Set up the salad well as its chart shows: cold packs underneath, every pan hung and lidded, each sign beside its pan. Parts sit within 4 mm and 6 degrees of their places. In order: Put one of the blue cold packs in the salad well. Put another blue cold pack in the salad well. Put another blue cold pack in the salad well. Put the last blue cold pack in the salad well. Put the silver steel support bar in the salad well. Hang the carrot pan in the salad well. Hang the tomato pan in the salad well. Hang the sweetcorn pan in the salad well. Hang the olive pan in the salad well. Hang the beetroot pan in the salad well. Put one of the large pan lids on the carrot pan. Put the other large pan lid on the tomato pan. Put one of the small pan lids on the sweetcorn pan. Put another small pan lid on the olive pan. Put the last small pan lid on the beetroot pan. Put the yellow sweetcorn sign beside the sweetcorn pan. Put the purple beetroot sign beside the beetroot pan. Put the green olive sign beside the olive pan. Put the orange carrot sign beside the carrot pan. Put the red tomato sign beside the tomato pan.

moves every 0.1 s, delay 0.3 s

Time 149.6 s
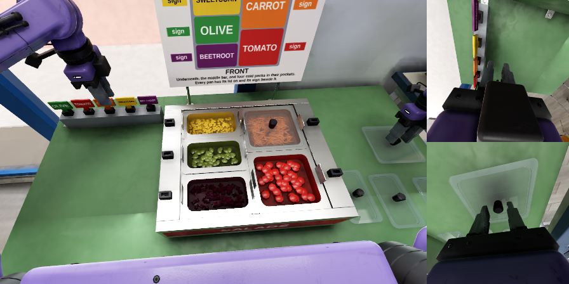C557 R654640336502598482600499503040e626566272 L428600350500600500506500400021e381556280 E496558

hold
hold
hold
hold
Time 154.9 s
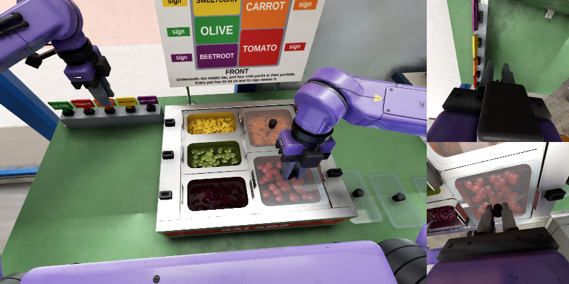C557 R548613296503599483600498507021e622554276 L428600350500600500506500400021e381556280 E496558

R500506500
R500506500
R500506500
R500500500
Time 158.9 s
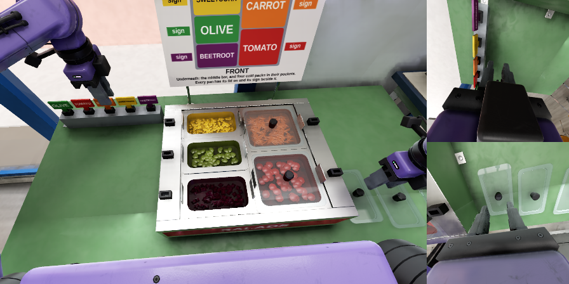C557 R605621293502600504600498507040e625591218 L428599350500600500506500400021e381555280 E496558

R501550501
R501556502
R500545501
R500526501
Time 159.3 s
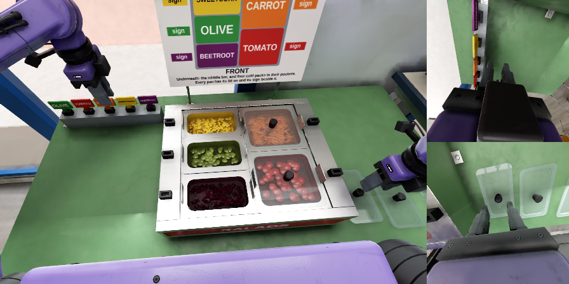C557 R606627293502600504600498507040e624592217 L428599350500600500506500400021e381555280 E496558

R500510500
R500502500500500500460
hold
hold
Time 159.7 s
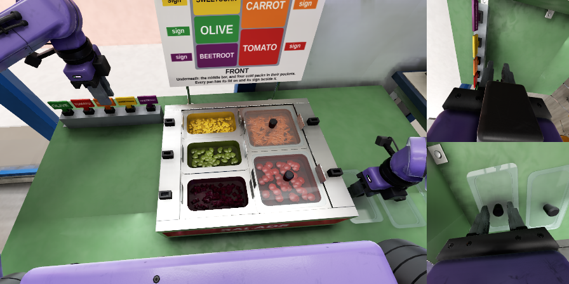C557 R606641294502600504600498507040e621597214 L428599350500600500506500400021e381555280 E496558

hold
hold
hold
hold
hold
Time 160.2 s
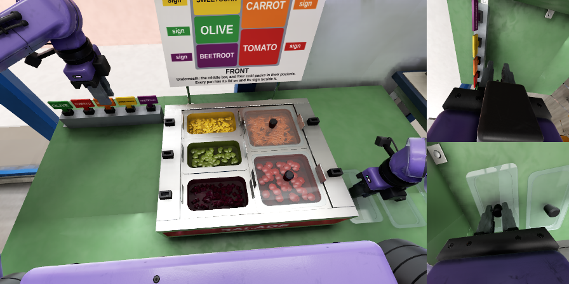C557 R606641294501600504600498507021e621597214 L428599350500600500506500400021e381555280 E496558

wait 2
R500491501
R500480502
R500464502
R500453501
R500445501
R500441502
R500439503
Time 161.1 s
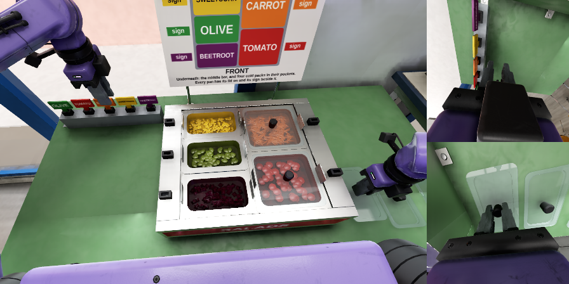C557 R606636294502600504600498507021e622595215 L428599350500600500506500400021e381555280 E496558

R497440505500498500500
R484451510500492500500e513471530
R469466515500486500500
R458482520499481500500
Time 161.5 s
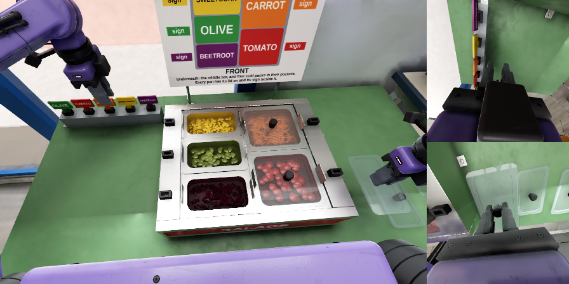C557 R606616295502600504600498507021e627588221 L428599350500600500506500400021e381555280 E496558

R454493523500478500500
R453498524500477500500
R453500524500477501500
R453500523500477501500
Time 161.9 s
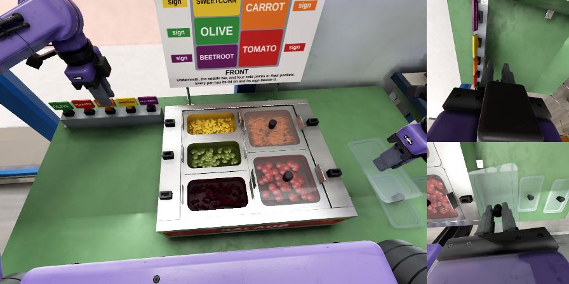C557 R598603300502600504598498520021e631580233 L428600350500600500506500400021e381556280 E496558

R453499523501477501500
R453499524501477501500
R453499524501478501500
R452499524500478501500
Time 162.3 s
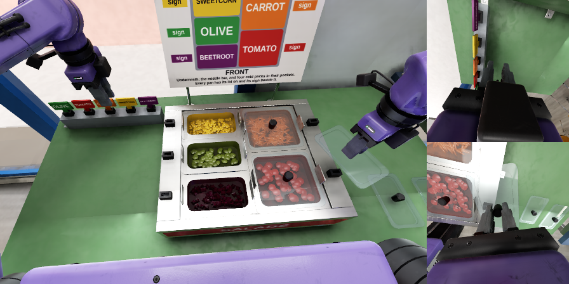C557 R580603310501600503587498549021e632568254 L428600350500600500506500400021e381556280 E496558

R450500524500477501500
R447500524501477501500e471478549
R444500524501477501500
R442500524501477502500
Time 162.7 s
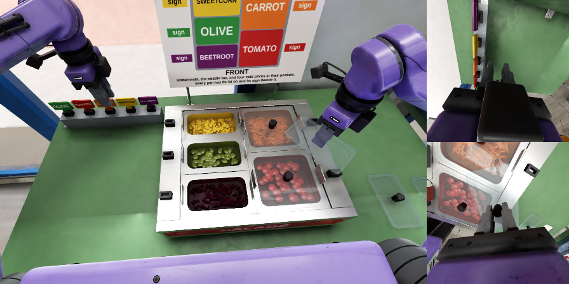C557 R564602319500600503571498571021e625557271 L428600350500600500506500400021e381556280 E496558

R441500524500477501500
R440501523500477501500
R440500522500477501500
R440499521501477501500
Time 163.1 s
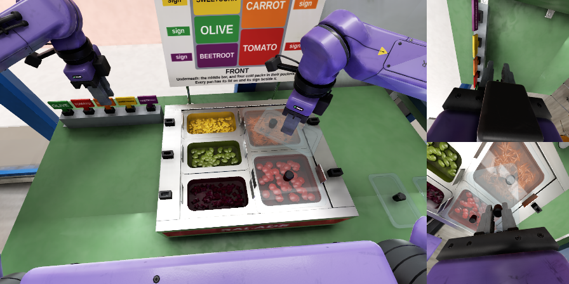C557 R547601327499600503552498586021e616551284 L428599350500600500506500400021e381555280 E496558

R440499521501477501500
R439499521501477501500
R440501521501478501500
R450509518501482501500
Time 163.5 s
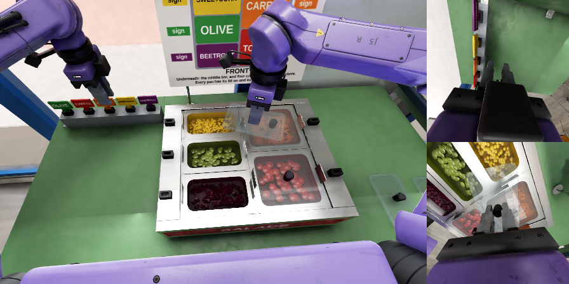C557 R526601335498600502526499596021e600546299 L428599350500600500506500400021e381555280 E496558

R463518513501486501500
R479523508
R491521504500496501500
R498514502
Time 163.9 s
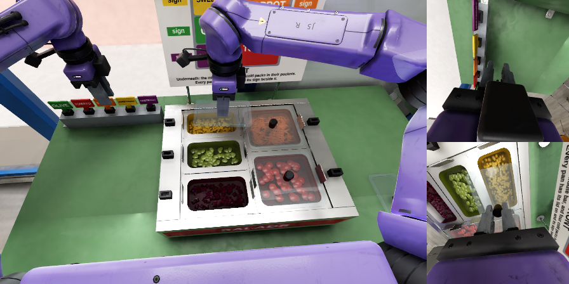C557 R505602343497600501501499600021e581544308 L428599350500600500506500400021e381555280 E496558

hold
hold
hold
hold
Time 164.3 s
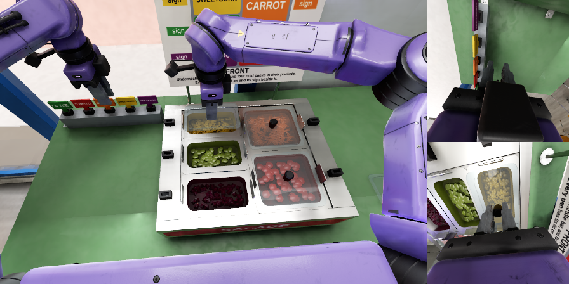C557 R500609345496600501493499600021e575548310 L428599350500600500506500400021e381555280 E496558

R501502501
R501504501
R500506501
R499507501
R499507501
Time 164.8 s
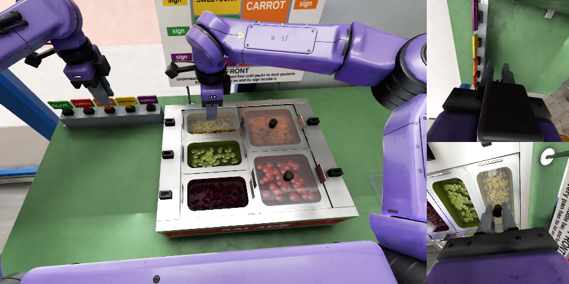C557 R500610345496600501493498600021e576548310 L428599350500600500506500400021e381555280 E496558

R500507501
R500506500
R500506500
R500507500
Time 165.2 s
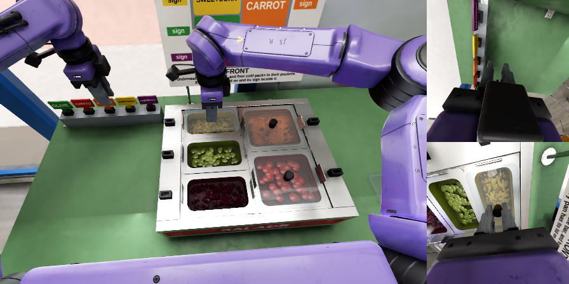C557 R500612345496600501493499600021e575549311 L428599350500600500506500400021e381555280 E496558

R500507499
R500507499
R500507499
R500506500
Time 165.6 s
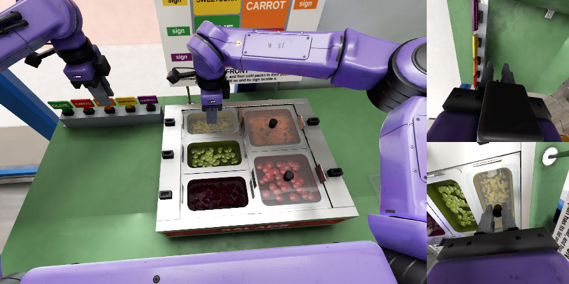C557 R500614346496600501493498600021e575550311 L428599350500600500506500400021e381555280 E496558

R500500500
hold
hold
hold
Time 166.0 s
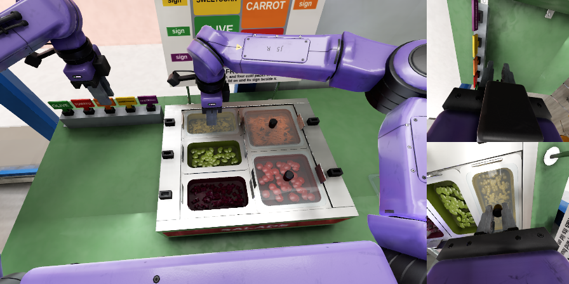C557 R500616346496600501493498600021e575551312 L428599350500600500506500400021e381555280 E496558

hold
hold
R500500500500500500520
hold
hold
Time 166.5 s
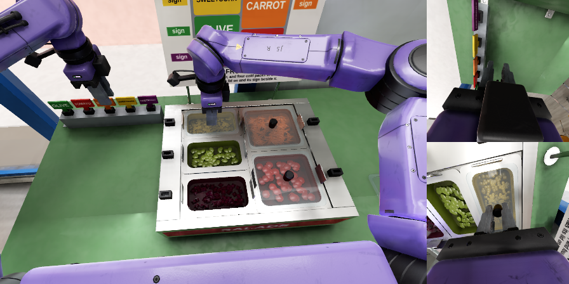C557 R500616346496600501493498600021e575551312 L428599350500600500506500400021e381555280 E496558

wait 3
R500498500
R500490499
R501480499500501500500
R507469497501503500500
R516465494501506500500
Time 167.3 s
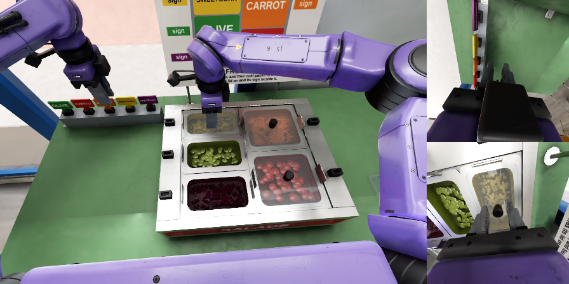C557 R500616345496600501493498600041e575551311 L428599350500600500506500400021e381555280 E496558

R531472489500511500500
R545484485500516500500
R554494482499520500500
R558499481499521500500
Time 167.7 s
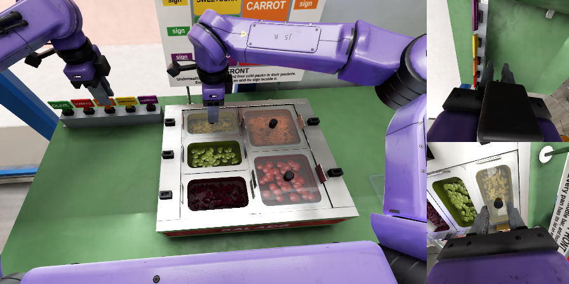C557 R502607344496600502496498600041e578547309 L428599350500600500506500400021e381555280 E496558

R559500480499521500500
R560501479500521500500
R561500478500521499500
R561499478499521499500
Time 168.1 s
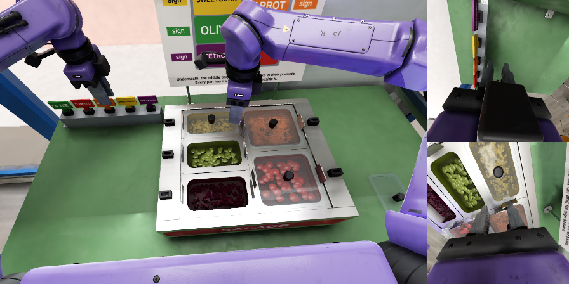C557 R519603338496600503517498598041e594545302 L428599350500600500506500400021e381555280 E496558

R560499479499521499500
R560500480499521499500
R561501479499521499500
R562502478499521499500
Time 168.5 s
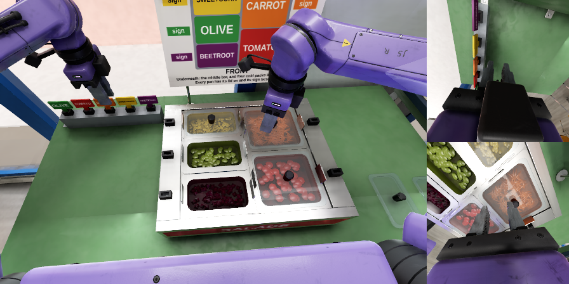C557 R540603331497600504541497591041e612549289 L428599350500600500506500400021e381555280 E496558

R561504478499520500500
R558506478499520500500
R557508478499520499500
R556509478499520499500
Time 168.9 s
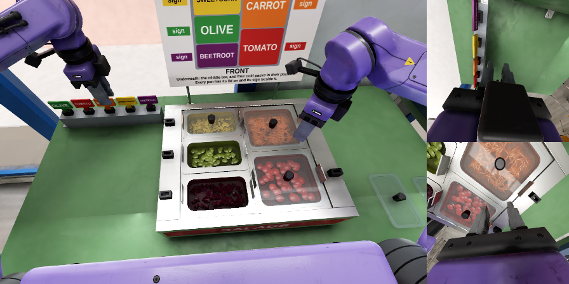C557 R561603323498600505563498578041e625556271 L428599350500600500506500400021e381555280 E496558

R557510477499519499500
R557511476499519499500e500536447
R558512475499519499500
R558513475499519498500
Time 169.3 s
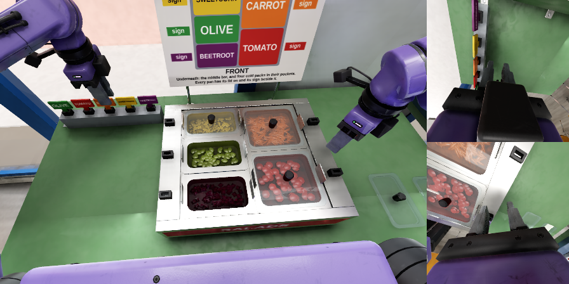C557 R583605313498600505581499559041e632574248 L428599350500600500506500400021e381555280 E496558

R558513474499519498500
R558512474499519498500
R557511474499519499500
R556513475500519499500
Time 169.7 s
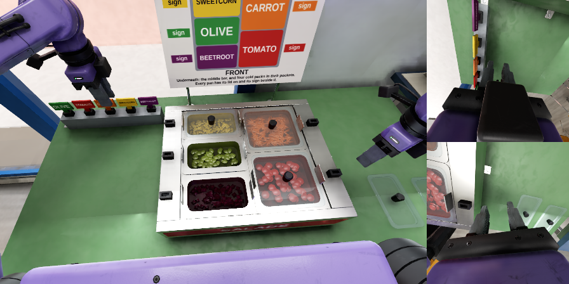C557 R601610305499600505591499542041e631584234 L428600350500600500506500400021e381556280 E496558

R553520477500517499500
R547529481500515499500
R534543486499511499500
R520553492
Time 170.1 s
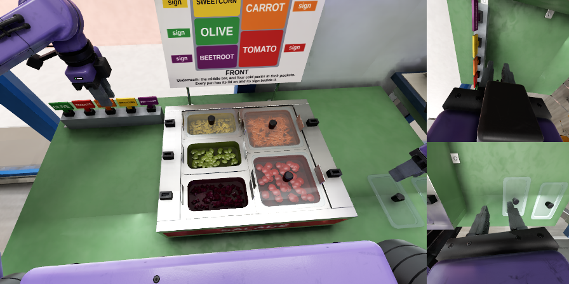C557 R622615295500600505598499517041e624589216 L428601350500600500506500400021e381556280 E496558

R508554496
R502549499
R500537499
R499527500
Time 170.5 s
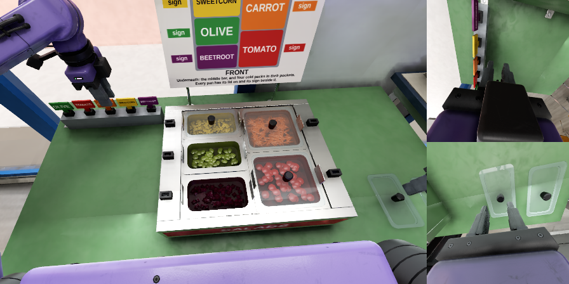C557 R632627290501600504600499506041e621594211 L428600350500600500506500400021e381556280 E496558

R500515500
hold
hold
hold
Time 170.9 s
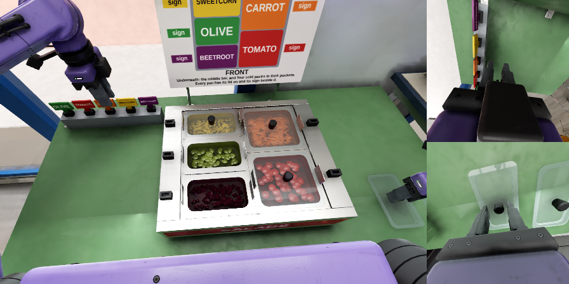C557 R633641290502600504600498505041e617599209 L428600350500600500506500400021e381556280 E496558

R499500500500500500460
hold
hold
R500500500
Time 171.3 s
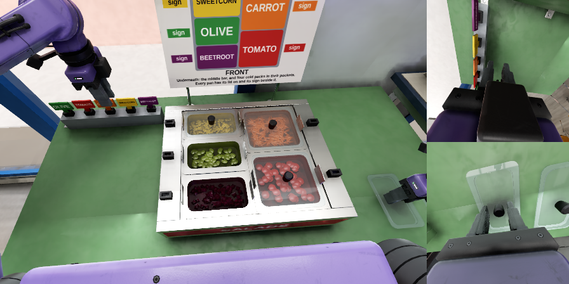C557 R633643290502600504600498505041e617600209 L428601350500600500506500400021e381556280 E496558

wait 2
R500491500e504501501
R499480500
R498465501
R497453502
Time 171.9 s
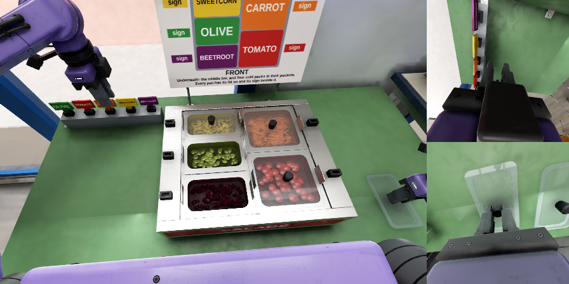C557 R633643290502600504600498505021e617600209 L428601350500600500506500400021e381556280 E496558

R497445501
R495441501
R489440503500498500500
R481442506500495500500
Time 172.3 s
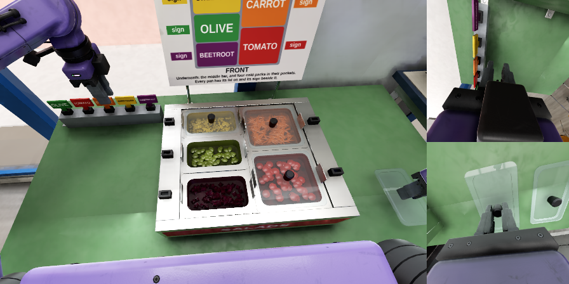C557 R632631290502600504600498505021e620595210 L428598350500600500506500400021e381555280 E496558

R467452510499490500500e514470520
R454464513499485500500e513472523
R444479516499481500500
R440489517500479501500
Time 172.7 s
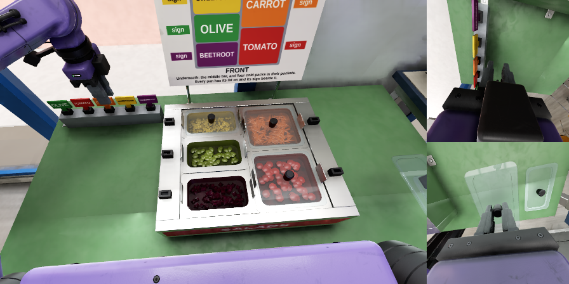C557 R629611291502600505600498508021e625586214 L428599350500600500506500400021e381555280 E496558

R438495518500478501500
R438497517500478501500
R437499517500478501500
R437499517500478501500
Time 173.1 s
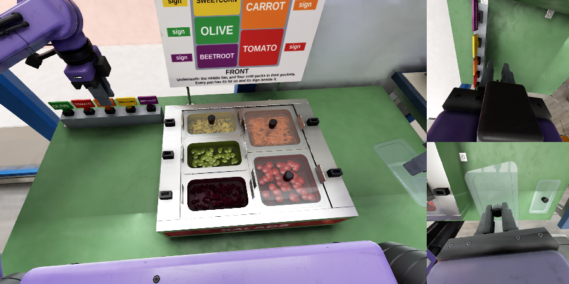C557 R612602297502600504596497527021e629579223 L428600350500600500506500400021e381556280 E496558

R437500517501478501500
R437501517501478501500
R438502516501478501500e492473556
R438502515500478501500
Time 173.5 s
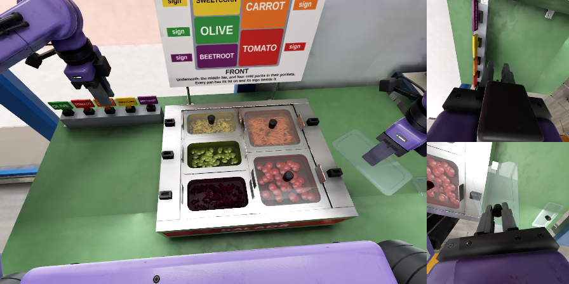C557 R591601304500600504586498552021e632575240 L428600350500600500506500400021e381556280 E496558

R438502513500478501500
R437501511500478501500
R437500509501477501500e470478556
R436500506501477501500
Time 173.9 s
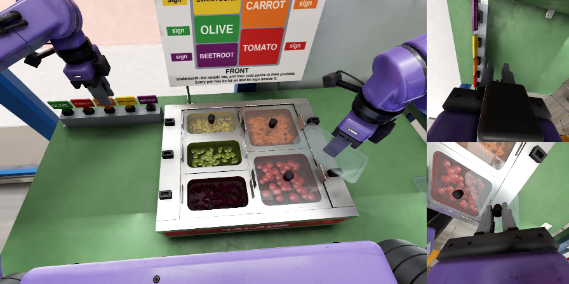C557 R569601310499600504569498572021e630565260 L428599350500600500506500400021e381555280 E496558

R436500505501477502500
R435500505500478502500
R435501505500477501500
R434501504500477501500
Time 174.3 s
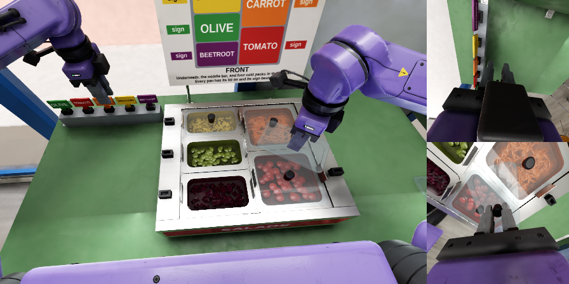C557 R547600314499600503547498588021e621555280 L428598350500600500506500400021e381555280 E496558

R434501504500477501500e444491540
R436501504500478501500
R446509504501482501500
R460518503501486501500
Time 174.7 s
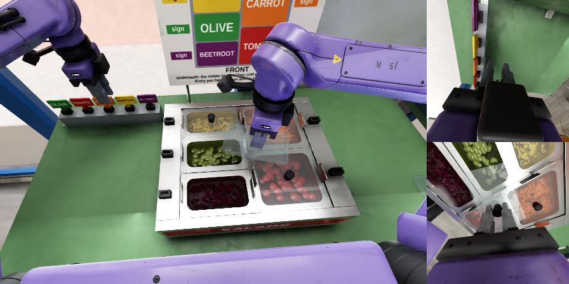C557 R525600317498600502521498598021e604549297 L428598350500600500506500400021e381555280 E496558

R477522502
R490520502
R497513502500499501500
hold
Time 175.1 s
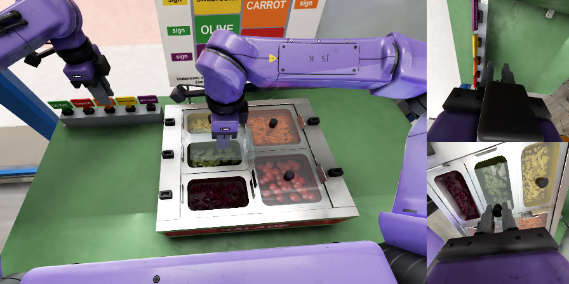C557 R504605318497600502497498600021e585550308 L428599350500600500506500400021e381555280 E496558

hold
hold
hold
R501501500
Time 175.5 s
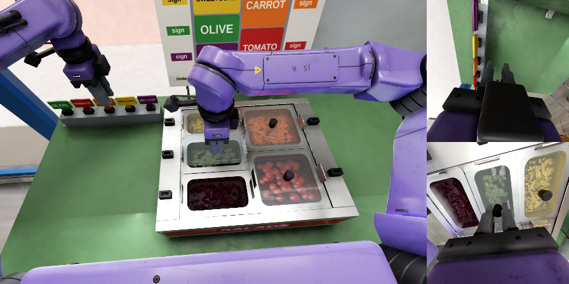C557 R502609319496600502495498600021e584552309 L428599350500600500506500400021e381555280 E496558

R500503500
R500505500
R499506500
R499506500
